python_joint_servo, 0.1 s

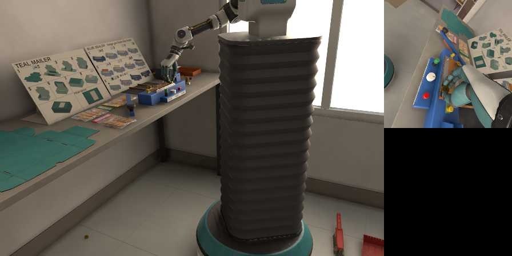R joints -21 62 98 86 -43 -45, 338 -449 867, -1 0 -100, 79 61 -1, 13, tips 15 34 123, 23 63 125, 6 62 124, -10 40 62, -21 40 56. Torso joints 459. Base. Camera 395 1231 1277, -9 -92 -38, -99 11 -5
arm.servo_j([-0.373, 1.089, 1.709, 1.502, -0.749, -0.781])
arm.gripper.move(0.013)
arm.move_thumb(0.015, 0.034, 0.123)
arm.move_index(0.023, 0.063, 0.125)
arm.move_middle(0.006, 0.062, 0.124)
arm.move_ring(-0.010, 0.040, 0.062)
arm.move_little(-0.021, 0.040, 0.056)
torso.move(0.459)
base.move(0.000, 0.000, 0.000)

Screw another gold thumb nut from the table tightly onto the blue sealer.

arm.servo_j([-0.494, 1.080, 1.806, 1.158, -0.564, -0.271])
arm.gripper.move(0.000)
arm.move_thumb(0.019, 0.056, 0.114)
arm.move_index(0.021, 0.049, 0.120)
arm.move_middle(0.005, 0.048, 0.119)
arm.move_ring(-0.010, 0.040, 0.059)
arm.move_little(-0.021, 0.040, 0.054)
